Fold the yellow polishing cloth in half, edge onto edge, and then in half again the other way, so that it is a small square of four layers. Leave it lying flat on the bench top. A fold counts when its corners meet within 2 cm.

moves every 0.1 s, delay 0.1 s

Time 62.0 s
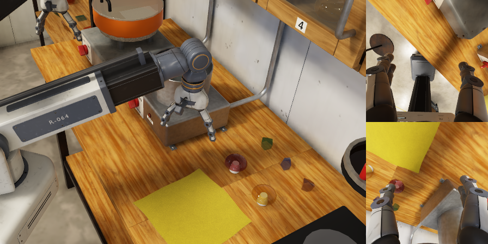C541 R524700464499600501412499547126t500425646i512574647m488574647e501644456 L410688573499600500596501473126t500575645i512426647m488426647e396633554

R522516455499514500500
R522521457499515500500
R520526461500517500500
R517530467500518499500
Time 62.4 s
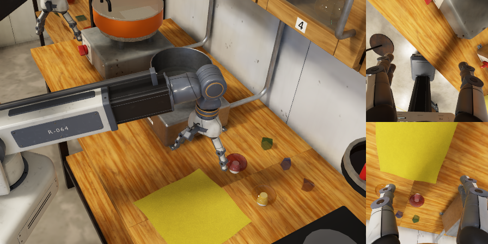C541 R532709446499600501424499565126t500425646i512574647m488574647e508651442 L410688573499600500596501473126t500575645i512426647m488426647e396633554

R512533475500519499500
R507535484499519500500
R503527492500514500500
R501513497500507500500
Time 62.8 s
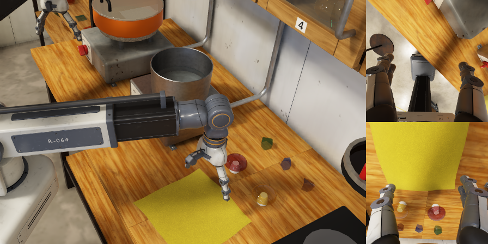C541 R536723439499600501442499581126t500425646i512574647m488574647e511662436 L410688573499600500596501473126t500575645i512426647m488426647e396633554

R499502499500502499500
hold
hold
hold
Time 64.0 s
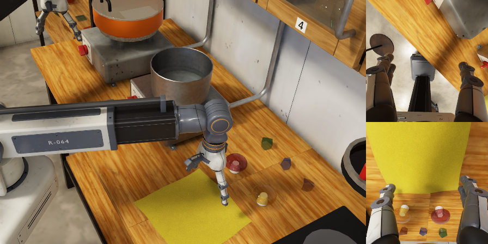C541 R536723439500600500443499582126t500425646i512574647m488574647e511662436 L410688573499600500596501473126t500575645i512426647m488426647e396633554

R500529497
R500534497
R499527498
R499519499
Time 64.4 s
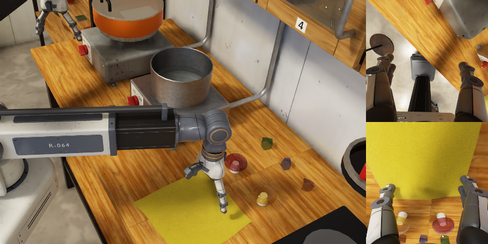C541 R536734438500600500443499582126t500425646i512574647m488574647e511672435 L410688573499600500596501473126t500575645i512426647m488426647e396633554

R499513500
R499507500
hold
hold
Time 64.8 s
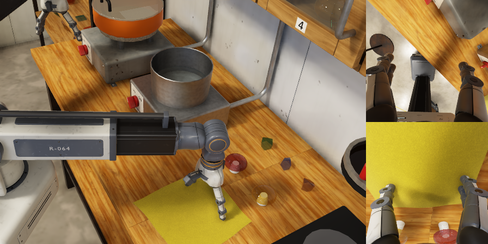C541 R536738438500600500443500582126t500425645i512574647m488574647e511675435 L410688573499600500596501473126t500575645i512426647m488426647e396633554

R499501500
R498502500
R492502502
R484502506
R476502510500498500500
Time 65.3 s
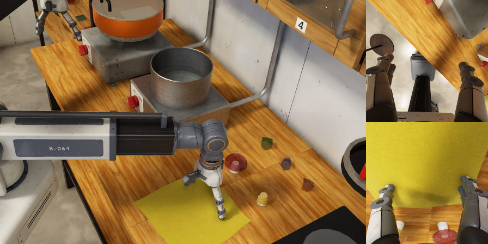C541 R534738439500600501443499582126t500424645i512573647m488574647e509675436 L410688573499600500596501473126t500575645i512426647m488426647e396633554

R473502513500497500500
R471502515500496500500i500501500m500501500
R471502517499495500500t500501501
R471502518499494501500t500502501
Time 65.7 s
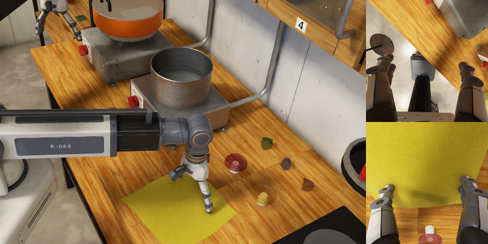C541 R524738445500600501439500579126t500424645i512574647m488574647e499675440 L410688573499600500596501473126t500575645i512426647m488426647e396633554

R472502519500494501500
R473502520500494500500
R473502521500494500500i500502499m500501499
R473502522500494500500
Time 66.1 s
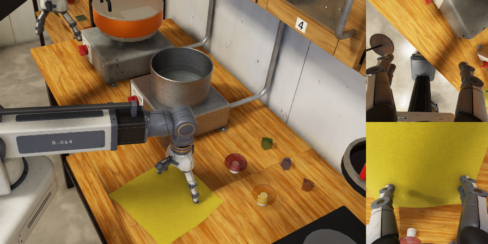C541 R514738453500600501433499574126t500424645i512573647m488574647e489675446 L410688573499600500596501473126t500575645i512426647m488426647e396633554

R474502523500494500500
R476502524500495500500i500502499
R477502524500496500500
R478502524
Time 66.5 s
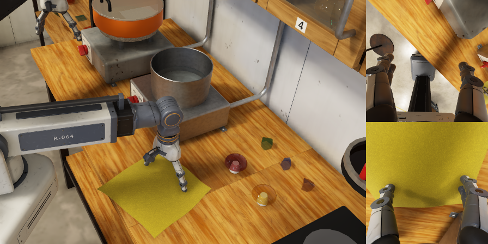C541 R505738462500600500428500570126t500424645i512574646m488574646e481675453 L410688573499600500596501473126t500575645i512426647m488426647e396633554

R479502524t500502501m500501500
R483502523t500503501
R486500519
R492492512m500501500
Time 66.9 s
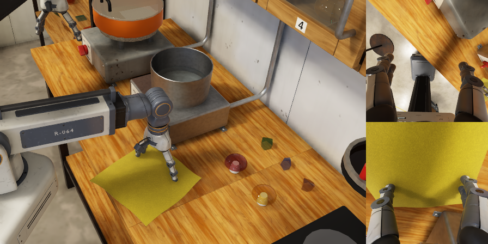C541 R499738471500600500428500569126t500425646i512574646m488574646e476675460 L410688573499600500596501473126t500575645i512426647m488426647e396633554

R496483505i500502500
R499483500t500499500i500501500
Ri500499500m500499500
R499498499
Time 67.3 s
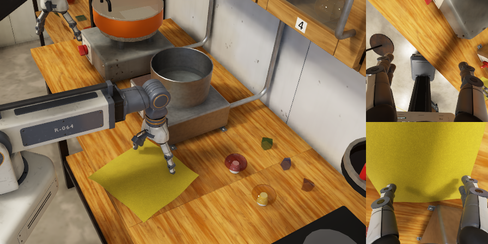C541 R498734472500600500428500569126t500426646i512575646m488575646e475671461 L410688573499600500596501473126t500575645i512426647m488426647e396633554

Ri500499500
R499499499500499500500
hold
hold
hold
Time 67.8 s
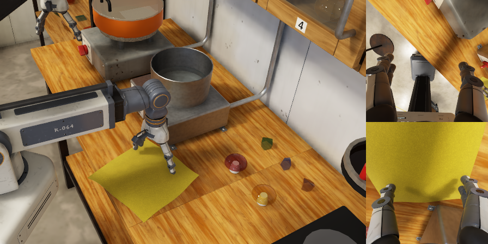C541 R498734472500600500427500568126t500425646i512574646m488574646e475671461 L410688573499600500596501473126t500575645i512426647m488426647e396633554

hold
R502495495500507500500t500504499i500495500m500495500 L508501486500508500500t500496500i500504500m500504500
R504492491500513500500t500512499i500487500m500488500 L518503473500516500500t500488500i500512500m500512500
R506491487500516500500i500487500m500488500 L524505464500521500500t500488500i500512500m500512500
R505491488500516500500t500510500i500488500m500489500 L524505465500521500500t500490500i500511500m500511500
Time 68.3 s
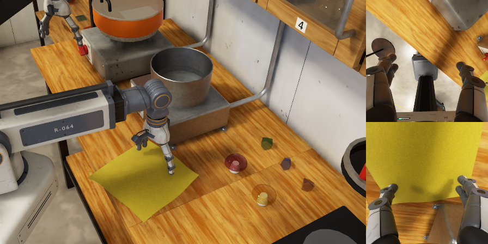C541 R499732469500600500437500578111t500435645i512563647m488563647e476670458 L416689564499600500590501456112t500565646i512436647m488436647e401634546

R505491488500516500500t500507500i500488500m500489500 L523506465500521500500t500493500i500511500m500511500
R505492488500516500500t500506500i500488500m500488500 L524507465500521499500t500494500i500511500m500511500
R505493488500516500500t500505500i500488500m500488500 L524508465500521499500t500495500i500511500m500511500
R504492488500516500500t500506500i500488500m500488500 L523508466500521500500t500494500i500511500m500511500
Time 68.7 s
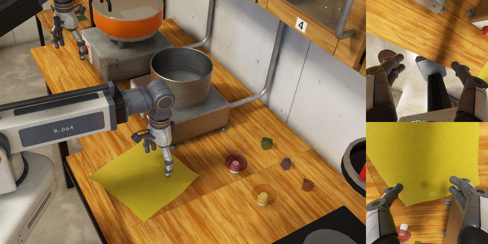C541 R502729465500600501456499590090t500443646i512550646m488550647e478668455 L425692550499600500573501432091t500557646i512449647m488449647e408637534

R504492489500516500500t500508500i500489500m500489500 L523508466500521500500t500493500i500511500m500511500
R504493488500516500500t500509500i500495500m500495500 L523509465500521500500t500492500i500504500m500504500
R504494488500516500500t500509500i500496500m500495500 L523509465500521499500t500491500i500505500m500505500
R503494489500516500500t500509500 L523510465500521499500t500491500i500504500m500504500
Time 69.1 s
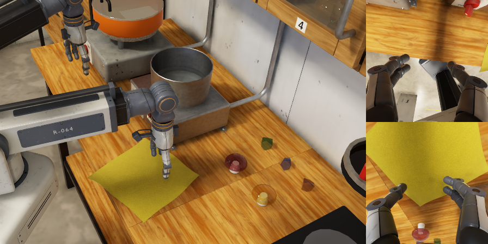C541 R503727460500600501477499597072t500452646i512541646m488541647e479666451 L434696536499600501550501414074t500548646i512457647m488457647e415641521

R503494489500516500500t500499500i500497500 L523510466500521500500t500500499i500501500m500501500
R503495490500516500500t500508499i500490499m500490499 L523511465500521500500t500496499i500506499m500506499
R503495490500516500500t500501500i500499500m500499500 L523512465500521500500t500498500i500501500m500501500
R502495490500517500500t500511499i500495499m500494499 L523512465500521499500t500495500i500501500m500501500
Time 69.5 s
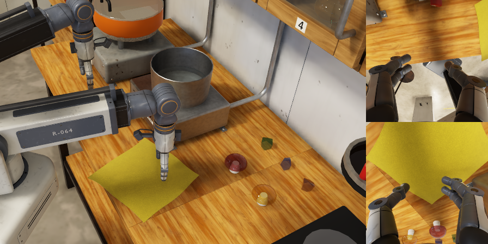C541 R505725456500600501500499600059t500459645i512534646m488535646e481664448 L443701522499600501523501403064t500544645i512462646m488462646e422645509

R502495489500517500500t500501500i500505500m500504500 L523513466500521499500t500494500i500504500m500504500
R502496490500516500500m500504500 L523513466500521500500t500487499i500510499m500510499
R502497490500516500500 L523514466500521500500t500499500i500499500m500499500
R502497490500516500500 L523514466500521499500
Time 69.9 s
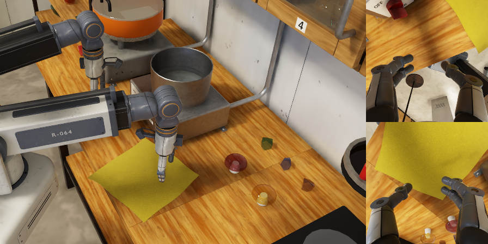C541 R506724452500600501522499597061t500460645i512538646m488538646e481664445 L452707508500600501494501400050t500534645i512467646m488467646e430650498

R501497490500516500500 L523515466500521499500
R501497490500516500500 L523515466500521500500
R501498491500516500500 L523516465500521500500
R501498491499516500500 L523516465500521500500
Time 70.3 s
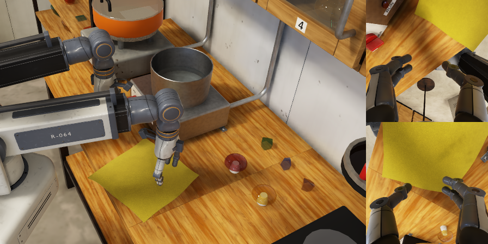C541 R507723448500600501544499590062t500460645i512539646m488539646e482663442 L462713494500600502465501406061t500539645i512461647m488461647e438655486

R500499491499516499500 L523517466500521499500
R500499491500516499500 L523518466500521499500
R500499491500516500500 L522518466500521499500
R500499492500515500500 L521517468500519500500
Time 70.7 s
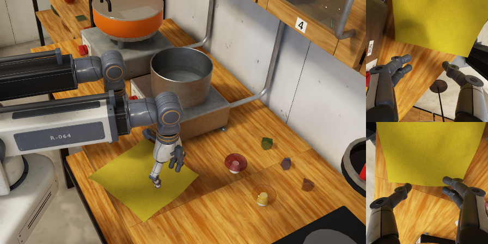C541 R507723444501600501563499578062t500460645i512539646m488539646e482663439 L471721480501600502439502421061t500540645i512461647m488461647e446661475

R499499495500510500500 L513511479499512500500
hold
L499499499500501499500
hold
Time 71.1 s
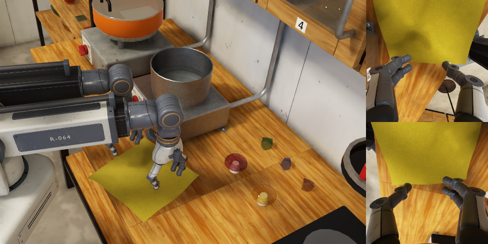C541 R507723443501600501569499572062t500460645i512539646m488539646e482663438 L474724475501600501431501428061t500540645i512461647m488461647e449664470

hold
R501511502 L499510502
R502523503500499500500 L499521504500499500500
R502530503 L500527504
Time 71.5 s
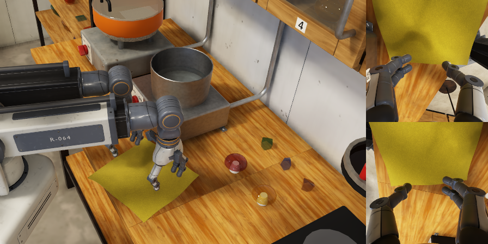C541 R508728444500600501569499572062t500460645i512539646m488539646e482667439 L474728475501600501431502428061t500540645i512461647m488461647e449668471

R501527502 L500525502500499500500
R500520501 L499520501
R499512500 L498513500
R499509500 L499509500
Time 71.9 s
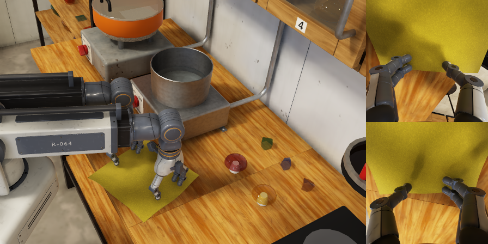C541 R508737444500600501569499573062t500460645i512539646m488539646e483674439 L475737476501600501432501427061t500540645i512461647m488461647e450675471

R499508500 L499508500
R499505500 L499507500
hold
Ri500500501 Lt500501501
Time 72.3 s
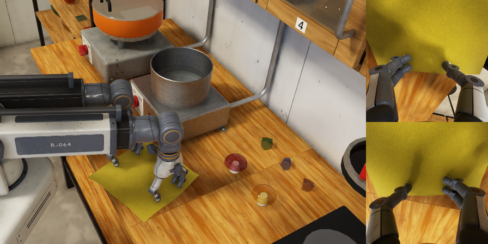C541 R508738444501600501569499573062t500460645i512539646m488539646e483675439 L474737476501600501432501427061t500539645i512461647m488461646e450675471

Rt500499501 Lt500502501
Rm500499501
L500506500
R500503500t500499501 L500503500
L499502500t500502501
hold
R499503500t500499501
Lt500503501
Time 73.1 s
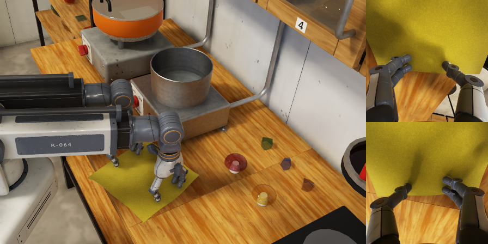C541 R508738444500600500569499573062t500460646i512539647m488539647e483675439 L474737476501600501432501427061t500539646i512461647m488461647e450675471

hold
Rt500504500i500496500m500495500 Lt500497501i500504500m500504500
Rt500505500i500495500 Lt500495500i500505500m500505500
Li500505500m500505500
Rt500505500i500495500m500495500 Lt500495500i500505500m500505500
Rt500505500i500495500m500495500 Lt500495500i500505500m500505500
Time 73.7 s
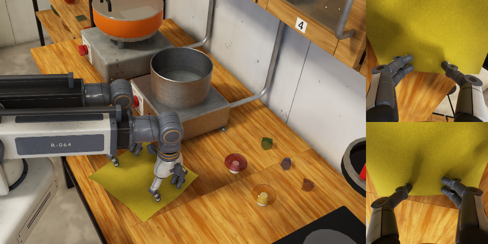C541 R508738444500600500569499573057t500462646i512536647m488536647e483675439 L474737476500600501432501427055t500537646i512465647m488465647e450675471

R500503501t500505500i500495500m500495500 Lt500495500i500505500m500505500
Rt500505500i500495500m500495500 Lt500495500i500505500m500505500
Rt500505500i500495500m500495500 Lt500495500i500505500m500505500
Rt500505500i500495500m500495500 Lt500495500i500505500m500505500
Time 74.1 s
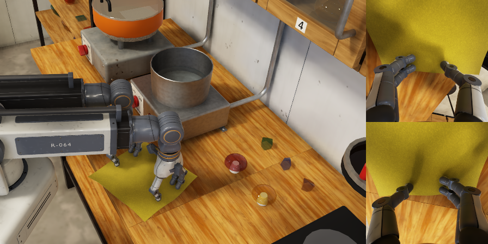C541 R508738444500600500569499573051t500464646i512531647m488532647e483675439 L474737476501600501432501427048t500535646i512470647m488470647e450675471

Rt500505500i500495500m500495500 Lt500495500i500505500m500505500
Rt500505500i500495500m500495500 Lt500495500i500505500m500505500
Rt500505500i500495500m500495500 Lt500495500i500505500m500505500
Rt500505500i500495500m500495500 Lt500495500i500505500m500505500
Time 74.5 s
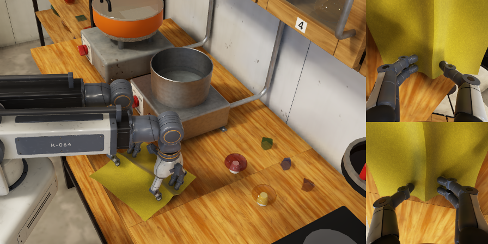C541 R508738444500600500569499573044t500466646i512527647m488527647e483675439 L474737476500600501432501427040t500532646i512476647m488476647e450675471

Rt500505500i500495500m500495500 Lt500495500i500505500m500505500
Rt500505500i500495500m500495500 Lt500495500i500505500m500505500
Rt500505500i500495500m500495500 Lt500495500i500505500m500505500
Rt500505500i500495500m500495500 Lt500495500i500505500m500505500
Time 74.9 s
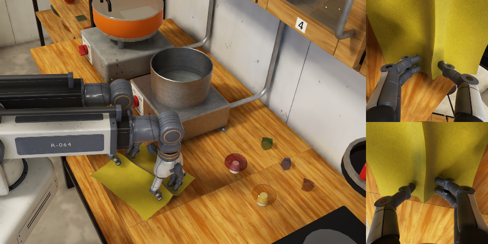C541 R508738444500600500569500573036t500468646i512522647m488522646e483675439 L474737476501600501432501427031t500530646i512481647m488481647e450675471

Rt500501500i500495500m500495500 Lt500495500i500505500m500505500
Ri500495500m500495500 Lt500495500i500506500m500505500
Rt500499500i500495500m500495500 Lt500495500i500506500m500505500
Ri500495500m500495500 Lt500495500i500506500m500505500
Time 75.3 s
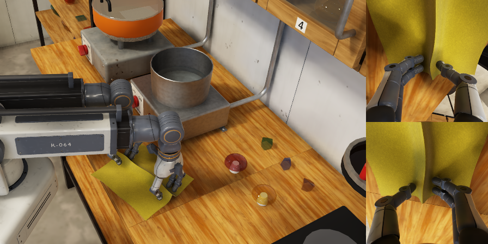C541 R508738444500600500569500573031t500469646i512516647m488516646e483675439 L474737476501600501432501427022t500526646i512487647m488487647e450675471

Ri500495500m500495500 Lt500495500i500506500m500505500
Ri500495500m500496500 Lt500495500i500506500m500505500
Ri500495500m500496500 Lt500495500i500506500m500505500
Ri500495500m500496500 Lt500495500i500506500m500505500
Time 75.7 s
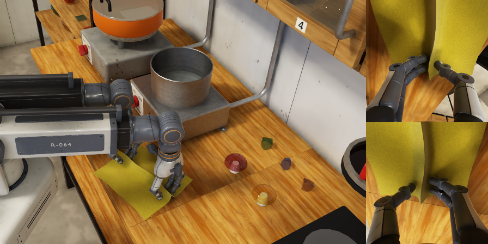C541 R508738444500600500569500573026t500468645i512511647m488511646e483675439 L474737476501600501432501427011t500521645i512493647m488493647e450675471

Ri500495500m500496500 Lt500495500i500506500m500505500
Ri500495500m500496500 Lt500495500i500505500m500505500
Ri500495500m500496500 Lt500495500m500504500
Ri500495500m500496500 L500503501500500500500t500499499i500502499m500501499
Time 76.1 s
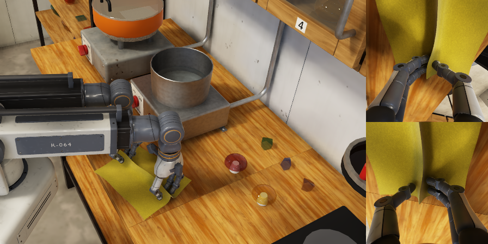C541 R508738444500600500569500573021t500468645i512506646m488507646e483675439 L474737476501600501432501427003t500518646i512498647m488497647e449675471

Ri500495500m500496500 Lt500495498i500505498m500504498
Ri500496500m500496500 Lt500491497i500508497m500506497
Rm500496500 Lt500490497i500508497m500507497
Rt500502500m500499500
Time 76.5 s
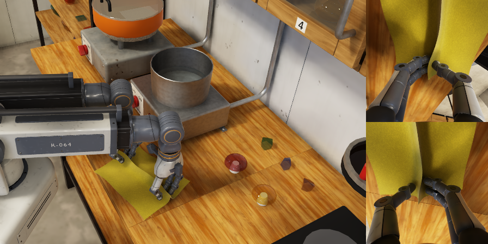C541 R508738444500600500569500573016t500468645i512501646m488502646e483675439 L474737476501600501432501427000t500517645i512500647m488500646e450675472

Rt500506499i500497499m500498499
Rt500510498i500495497m500496498
hold
Ri500496498
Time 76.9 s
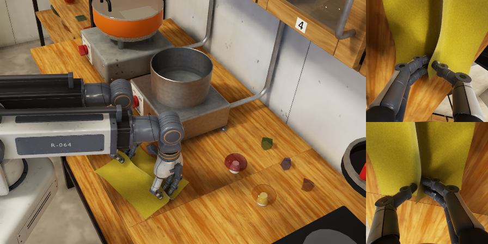C541 R508738444500600500569500573006t500475644i512497644m488499645e483675439 L474737476501600501432501427000t500517645i512500647m488500646e450675472

Rt500504499m500497499
Rt500504500i500498500
hold
hold
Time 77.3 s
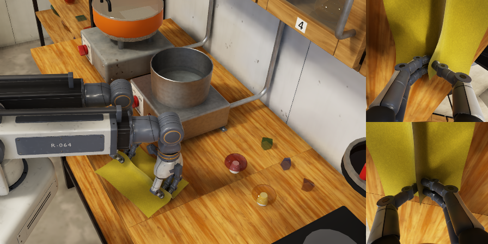C541 R508738444500600500569500573002t500477644i512495644m488497644e483675439 L474737476501600501432501427000t500517645i512500647m488500646e450675472

Rm500498500
Rt500504500
hold
hold
Rt500504499m500498499
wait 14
Rt500502500i500502500m500502501 Lt500494498i500502498m500501499
R500501501t500494501i500519503m500519503 Lt500505500i500486501m500485502
Rt500485502i500535503m500536503 Lt500518501i500474501m500473502
Rt500482502i500537502m500538502 Lt500523501i500469501m500469501
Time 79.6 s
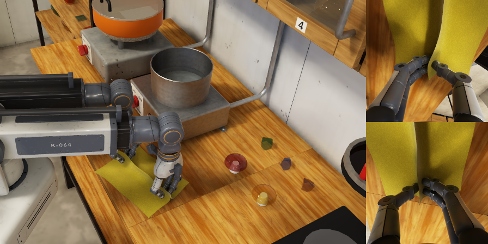C541 R508738444500600500569500573009t500477644i512503645m488502645e483675439 L474737476501600501432501427005t500518644i512495646m488495646e450675472

R500501500t500482501i500534500m500534500 Lt500524500i500471500m500471500
Rt500486500i500529498m500529498 Lt500520500i500470498m500470498
Rt500490500i500522497m500522497 Lt500515499i500476497m500476497
Rt500493500i500515498m500515498 Lt500510500i500482497m500481498
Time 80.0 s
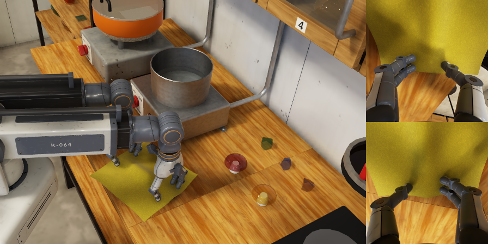C541 R508738444500600501569499573065t500460645i512541646m488541646e483675439 L475737476501600501432501427063t500541645i512461646m488461646e450675472

Rt500497501i500500501m500503501 L499501499t500504500i500496499m500497500
Rt500507500i500489502m500490502 Lt500492501i500510502m500511502
Rt500502501i500493502m500493502 Lt500496501i500507502m500507502
Rt500502501i500494501m500493501 Lt500495501i500507502m500507501
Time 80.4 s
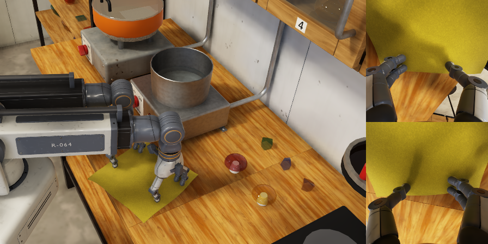C541 R508738444500600500569500573069t500459645i512545646m488545646e483675439 L474737476500600501432501427071t500544645i512455645m488456646e450675472

Rt500502500i500498500m500498500 Lt500495500i500504500
Rt500508499i500493500m500494500 Lt500488499i500508500m500508500
Rt500515498i500489499m500489499 Lt500482498i500513499m500513499
Rt500516497i500488499m500488499 Lt500483498i500512499m500512499
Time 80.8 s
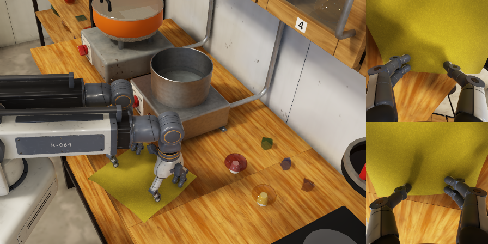C541 R508738444500600501569499573062t500462645i512541646m488541646e483675439 L474737476501600501432501427059t500538645i512462646m488461646e450675471

Rt500511499 Lt500490499m500509499
Ri500494500m500494500 Li500506500m500506500
Lt500499501
Rt500500501i500497501m500498501 Lt500500501i500502501
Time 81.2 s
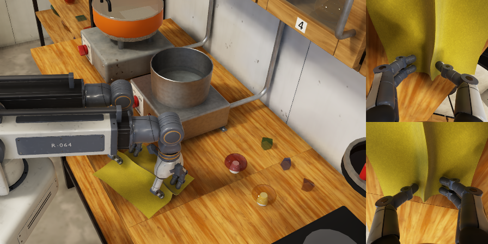C541 R508738444501600501569499573039t500475643i512531645m488531645e483675439 L475737476501600501432501427036t500525643i512472645m488472645e450675471

Lm500501501
Rt500498502i500499501 Lt500501501
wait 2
Rt500499501
hold
Lt500502501
Rt500498500 Li500499500
Rt500493501i500503501m500504501 Lt500507502i500495501m500495501
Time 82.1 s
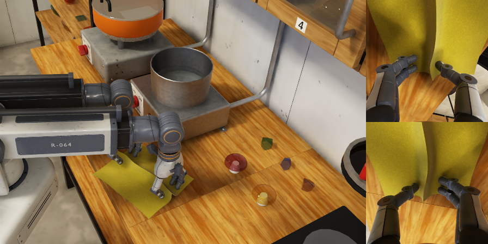C541 R508738444501600501569499573038t500475645i512530646m488530646e483675439 L475737476501600501432501427035t500525644i512473646m488473646e450675471

R500501501t500483502i500512501m500512501 L500501501t500517502i500486501m500486501
Rt500477501i500517500m500517500 Lt500523501i500480500m500480500
R500501502t500478500i500517500m500517500 L500501501t500523500i500481499m500481499
R500501501t500481499i500514499m500513499 L500501501t500519499i500486499m500485499
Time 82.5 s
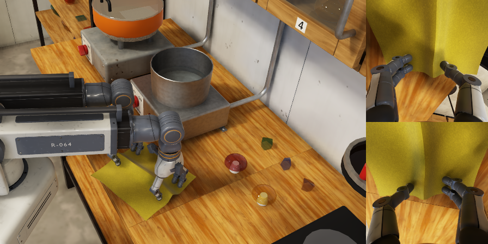C541 R509738444501600501569499573069t500458646i512543647m488544647e483675439 L475737476501600501432501427069t500542646i512456647m488457647e450675472

R500501501t500486499i500510499m500509499 L500501501t500514499i500495500m500493500
R500500501i500508499 L500500501t500509499m500499500
R500500502m500505500 L500500501
Ri500503500 L500500501t500503500m500502500
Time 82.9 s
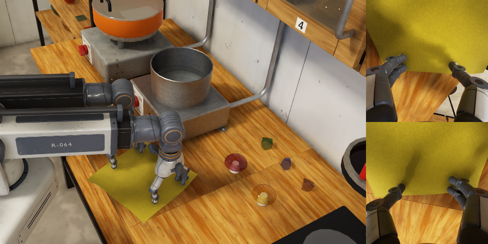C541 R509738445501600501569499573089t500445645i512553646m488551646e484675440 L475737477501600501432501427086t500555644i512452647m488451646e450675472

R500499501t500502501i500499501m500501501 L500500501t500501500
Rt500509501i500494501m500496501 L500500501t500499501
R500500501t500515501i500490501m500492501 Lt500497501
Rt500519499i500486500m500487500 Lt500496501
Rt500519499i500487500m500486500 Lt500495501
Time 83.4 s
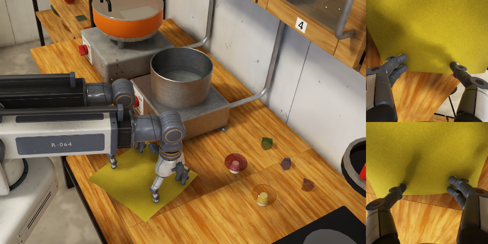C541 R509738445501600501569499573077t500453646i512547647m488547647e484675440 L475737477501600501432501427086t500555645i512453647m488452646e451675472

Rt500512499i500491500 Lt500494501i500502500m500503500
Rt500509499i500490499m500489499 Lt500491500i500505500m500506500
Ri500492499m500491499
Rt500503500
